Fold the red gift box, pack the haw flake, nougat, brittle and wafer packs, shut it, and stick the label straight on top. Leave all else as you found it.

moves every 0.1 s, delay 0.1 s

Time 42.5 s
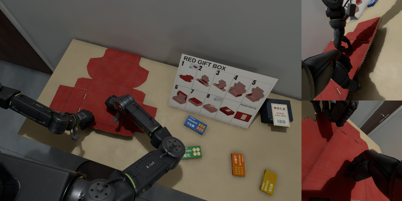C567 R452753343500600500416500555004t512531604i518547605m503548605r490548602l476550592e519693277 L428742321496600497431495428007t515488592i517473566m505463562r492466555l482467550e344679332

Rt503499501 L504494515
L505495517
L505498518
L505500518
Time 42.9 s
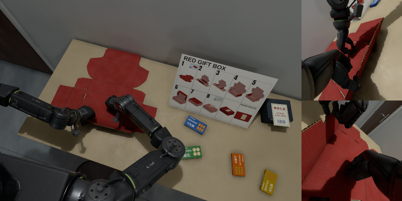C567 R453753343500600500416500555004t512532604i518548605m503548605r490548602l476550592e519693277 L429740326496600496431495428007t515487591i517473566m505463562r492466555l482467550e344676333

L505502517e502494503
Ri500499500 L504504516
L503504514
R500507498 L503505512
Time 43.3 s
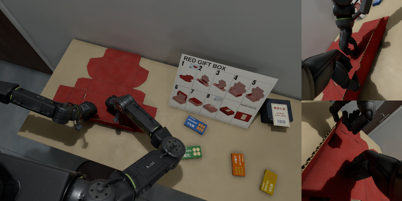C567 R453753343500600500416500555004t513531604i518548605m503548605r490548602l476550592e519693277 L430741331496600496431495428006t515486591i517473566m505463562r492466555l482467550e345675333

Rt503498501 L502504510
L501504507
hold
hold
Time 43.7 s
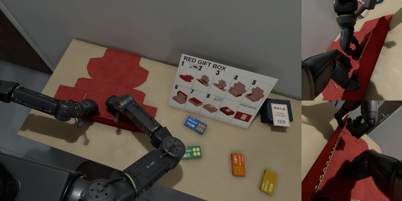C567 R453753343500600500416500555003t513532605i518548605m503548605r490548602l476550592e520693277 L431741334496600497431495428005t515486591i517473566m505463562r492466555l482467550e345675334

Rt503497501
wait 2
L499501498
L498500495
L497499490
Rt503496501 L496498487
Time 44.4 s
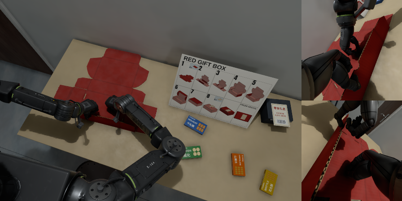C567 R453753343500600500416500555003t513532605i518547605m503548605r490548602l476550592e520693277 L431741333496600497431495428005t514485590i517473566m505463562r492466555l482467550e345675333

L496498485
L496499485
L497500487
L497500490
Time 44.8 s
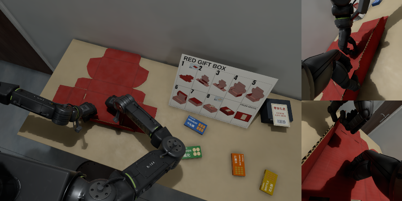C567 R452753343500600500416500555003t513531605i518547605m503548605r490548602l476550592e520693277 L429741328496600497431495428005t514485591i517473566m505463562r492466555l482467550e344677333

L498500494
hold
hold
hold
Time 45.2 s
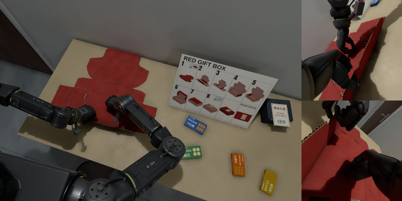C567 R452753343500600500416500555003t513531605i518547605m503548605r490548602l476550592e520693277 L429741326496600497431495428005t514485591i517473566m505463562r492466555l482467550e344677332

hold
L497503502
Rt503496501i500501500 L494505505e495497500
L492505510
L492503514
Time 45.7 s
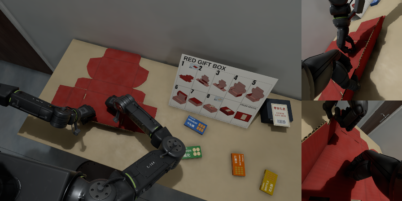C567 R453753343500600500416500555004t513531604i518547605m503548605r490548602l476550592e520693277 L428742327496600497430495428005t514485591i517473566m505463562r492466555l482467550e342676332

L494501516
Rt503495501 L496501518
L499501518
L501502518
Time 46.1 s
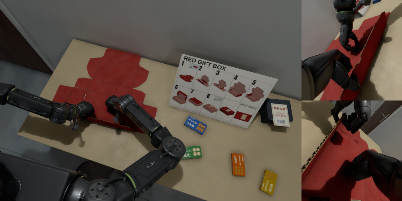C567 R452753343500600500416500555004t513531604i518547605m503548605r490548602l476550592e520693277 L426743333496600497430495428005t515486591i517473566m505463562r492466555l482467550e340675332

L503503518
L504504517
R500508498 L504505516
L503506515
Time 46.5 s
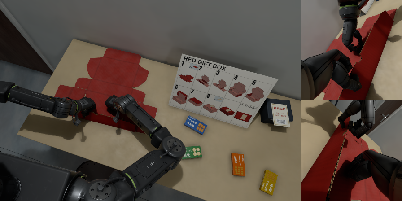C567 R452753343500600500416500555004t513531604i518547605m503548605r490548602l476550592e520693277 L427744338496600497431495428006t516486591i517473566m505463562r492466555l482467550e341674333

L503505512
L502505508e504498502
L501503505
hold
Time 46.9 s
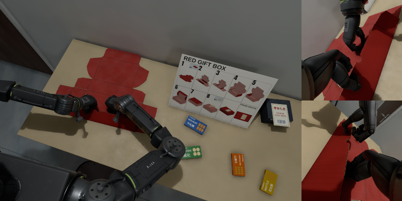C567 R452753343500600500416500555004t513531604i518547605m503547605r490548602l476550592e520693277 L428745341496600497431495428006t516486591i517473566m505463562r492466555l482467550e342674333

hold
Rt503496502
hold
Ri501502501
Ri500501501
R500508498
R500507498
hold
Ri500501500 L500499498
L499497494
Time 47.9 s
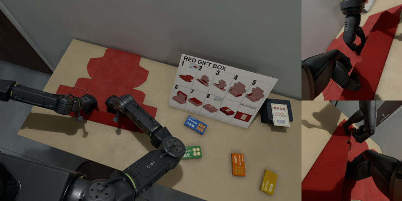C567 R452752343500600500416500555004t513531605i518547606m503548605r490548602l476550592e520693277 L428745341496600497431495428006t515486591i517473566m505463562r492466555l482467550e342674333

L497494489
L496492485
L495492483
L495494481
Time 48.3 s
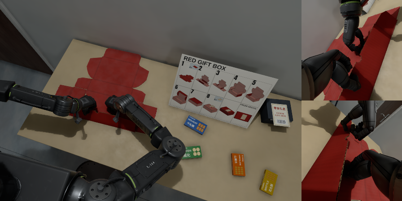C567 R452752343500600500416500555004t513531605i518548605m503548605r490548602l476550592e520693277 L427743338496600497431495428005t515486591i517473566m505463562r492466555l482467550e341674333

L495495481
L495497480
L495499482
L496500485
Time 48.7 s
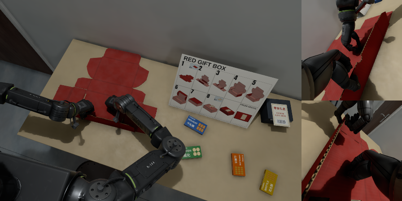C567 R452752343500600500416500555004t513531605i518548605m503548605r490548602l476550592e520693277 L425742332496600497431495428005t514485591i517473566m505463562r492466555l482467550e339675332

Ri500501500 L497500490
L499500494
Rt502495501
Ri500500499
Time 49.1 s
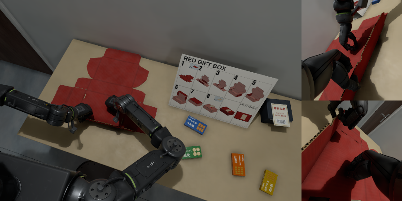C567 R452752343500600500416500555004t513531605i518548605m503548605r490548602l476550592e520693277 L424742328496600497431495428005t514485591i517473566m505463562r492466555l482467550e339676331

Ri500499500
hold
Rt502495501
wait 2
Ri500501500 L499502505
Rt502496501 L499503511e499495501
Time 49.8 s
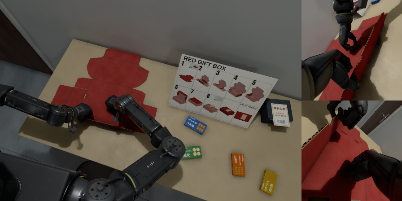C567 R452753343500600500416500555004t513530604i518547605m503548605r490548602l476550592e520693277 L424742328496600497430495428005t513485591i517473566m505463562r492466555l482467550e339676331

L501503517e501493502
R501508498t502496501 L503502521
L506503524
Rt502497501 L507505526
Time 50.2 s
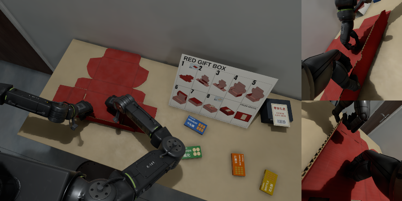C567 R452753343500600500416500555004t513530604i518547605m503548605r490548602l476550592e519693277 L425743334496600496431495428005t514485591i517473566m505463562r492466555l482467550e339674332

L507509525
L506512524
L505515521
Ri500501501 L505516518
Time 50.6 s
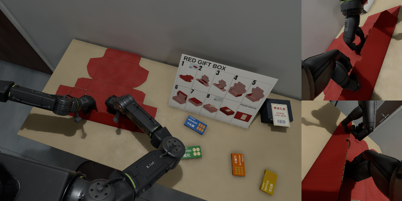C567 R452753343500600500416500555004t513531604i518547605m503548605r490548602l476550592e519693277 L427746342496600496431495428006t515486591i517473566m505463562r492466555l482467550e342674333

Rt502498502 L504517515
L503518512
R500508498 L502519511e506507500
Rt504497501 L502519509e505507500
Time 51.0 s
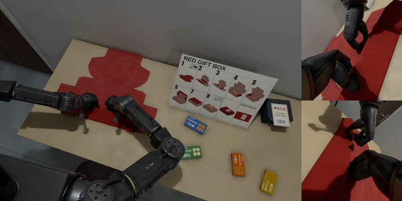C567 R452752342500600501416500555003t511532605i517547606m503548605r490548602l476550592e519693277 L428748345496600496430494428007t516488590i517473566m505463562r492466555l482467550e344675333

R500509500 L501519509
R501510501t507496501 L501519508
R502503505499500500500 L502503505499500500500
Rt508496501i501502500 L502503504
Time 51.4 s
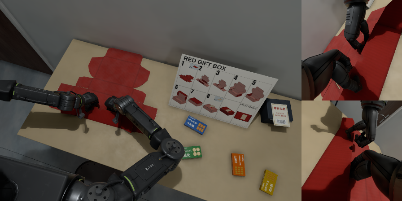C567 R452753342500600501416499555003t510532604i517547606m503548605r490548602l476550592e519694277 L428749346495600495430493428008t517489591i517473566m505463562r492466555l482467550e345674334

R502503504t508496501
hold
Ri499500500
Ri499499500 L501505502502500499500
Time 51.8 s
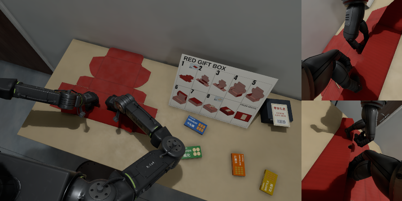C567 R453752343500600500416500555005t515530605i518549605m503548605r490548602l476550592e519693277 L428748346495600494430492429008t516489591i517473566m505463562r492466555l482467550e344674334

Rt502498501 L501510502503500499500
L500511500504500498500
L499505496
Rt501498500 L497499491
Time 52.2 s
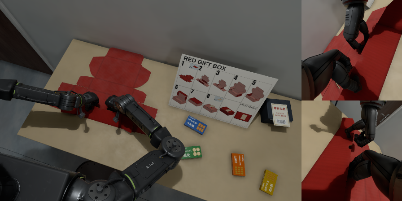C567 R453752343500600501416500555005t514530605i517548605m503548605r490548602l476550592e519693277 L428749346496600497430495428007t516488591i517473566m505463562r492466555l482467550e344675333

Rt501498500 L496493486
Rt500499500 L495488481
Rt498499500 L494487476
L494488474501500500500e494497498
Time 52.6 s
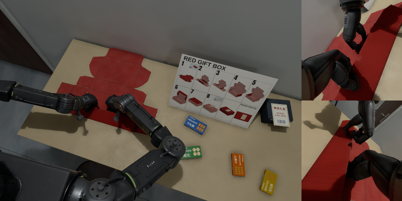C567 R453753343500600500416500555005t516530605i517547605m503548605r490548602l476550592e520693277 L427746342497600498430496428004t513485590i517473566m505463562r492466555l482467550e341675332

Rt497500500 L494492476
Rt497500500i501500500 L494496478
Rt496500500 L495499480
L496501483
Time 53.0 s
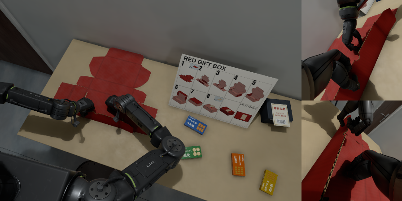C567 R453753343500600500416500555005t515530605i518547605m503548605r490548602l476550592e519693277 L425743335497600499430497428004t513485591i516474564m505463562r492466555l482467550e339675331

Rt496500500i500501500 L497501486i500499502
Rt496500500 L498502490
Rt495501500
L499502497
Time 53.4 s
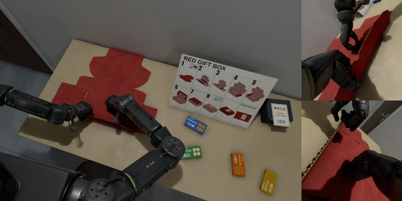C567 R453753343500600500416500555005t514530605i518548605m503548605r490548602l476550592e519693277 L424742330497600499430497428004t513485591i516474563m505463562r492466555l482467550e338676331

hold
hold
Rt495501499
Rt494501499
hold
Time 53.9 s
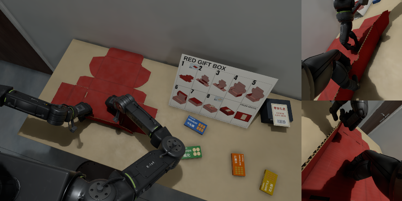C567 R453753343500600500416500555004t513531604i518548605m503548605r490548602l476550592e519693277 L424742330497600498430497428004t513485591i516474563m505463562r492466555l482467550e338676331

hold
L500493499
Rt498499500 L499484500
Rt499499500 L498473509500501500500
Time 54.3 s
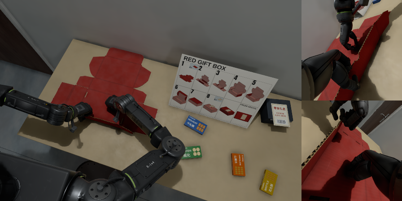C567 R453753343500600500416500555003t510532604i518547605m503547605r490548602l476550592e519693277 L424741330497600499430497428004t513485591i516473565m505463562r492466555l482467550e338675331

Ri499500500 L496468519499502500500e490472504
L494472532499504500500e488469503
Rt500499501 L492480541499506500500e487471501
L490488547500507500500e488477499
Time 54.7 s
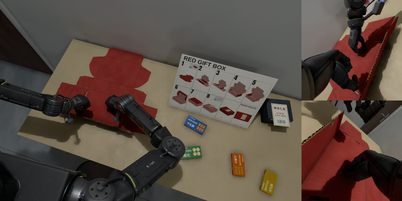C567 R453753343500600500416500555003t511532604i517547605m503547605r490548602l476550592e519693277 L422731339497600498428496431004t513485591i516473566m505463562r492466555l482467550e334666332

Rt501499501i500501501 L490491549500507500500
Rt501498501 L489492549500507500500
Ri501500500 L489491549500506500500
L489491550500506500500
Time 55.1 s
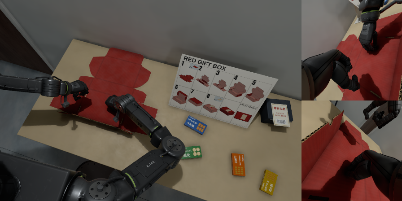C567 R453752343500600500416500555003t511532605i517547605m503548605r490548602l476550592e519693277 L419729356496600497422495438004t513485591i516473566m505463562r492466555l482467550e332659332

L489491550500506500500
Rt501497500 L490491551500507500500
L490490550500507500500
L490490551501507500500
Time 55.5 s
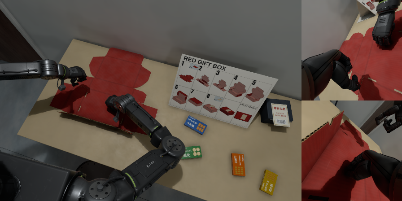C567 R453753343500600500416500555003t512532604i518547605m503548605r490548602l476550592e519693277 L415726374496600497417495444004t513485591i516473566m505463562r492466555l482467550e333655333

Rt502497501 L490490549501507500500
L490492545500506500500e517504507
L492492538500505500500
L494493529500504500500
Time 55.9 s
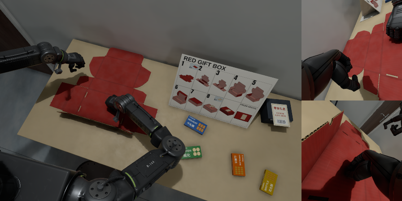C567 R453753343500600500416500555003t512531604i518547605m503548605r490548602l476550592e520693277 L412723390495600497413494450004t513485591i516473566m505463562r492466555l482467550e338656335

Ri499501500 L496495521501503500500
L497497512
Rt503497501
Ri500501501
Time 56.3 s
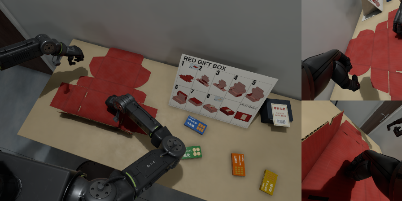C567 R453753343500600500416500555003t512532604i517548605m503548605r490548602l476550592e520693277 L410722395496600497412495453004t513485591i516473566m505463562r492466555l482467550e341658336

hold
Rt503496501
hold
L500500499
R500502498t502497501i501502500 L500503499
Re500504500 L500507499e503507501
Re502507501 L500511499e503512501
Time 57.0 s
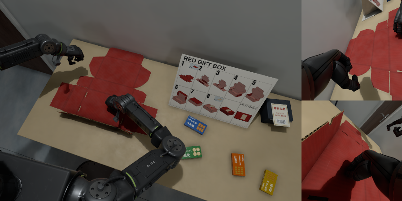C567 R453753344500600500416500555004t513531604i517547605m503548605r490548602l476550592e520694277 L410722395495600497412495452004t513485591i516473566m505463562r492466555l482467550e341658336

Re503511501 L500515499e502517501
Rt502497501e504513501 L500518499e502520501
Re505515501 L500520499e502523501
Re505516502 L500523499e502525501
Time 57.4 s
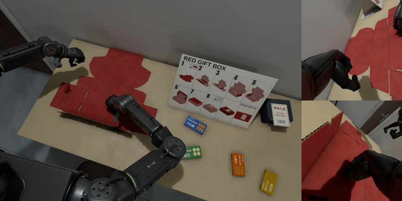C567 R453753343500600500416500555005t513531604i518548605m503548605r490548602l476550592e521697277 L410728395495600497412495452004t513485591i516473566m505463562r492466555l482467550e341664336

Re505517502 L500524499e502527501
Rt501498501i500500501e505517502 L500525499e502527501
Re504517502 L500525499e502527501
Ri499499500e504516502 L500524499e502526501
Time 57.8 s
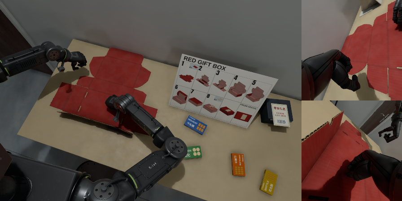C567 R453752343500600501416500555004t513531605i518548606m503548605r490548602l476550592e523703278 L410736395495600497412495452004t513485591i516473566m505463562r492466555l482467550e341673336

Re503515502 L501522499e502524501
Re503513502 L500519498e502521501
Re502511502 L500516499e502518501
R500503498 L500512499e501514500
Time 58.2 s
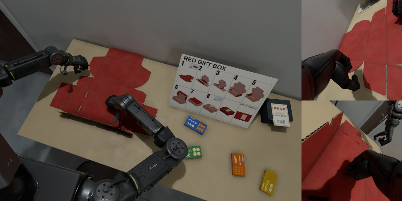C567 R453752343500600500416500555004t513531605i517547606m503548605r490548602l476550592e524707279 L410744395495600497412495452004t513485591i516473566m505463562r492466555l482467550e341680336

Rt501497500i501500500 L500508499
hold
R500503499
hold
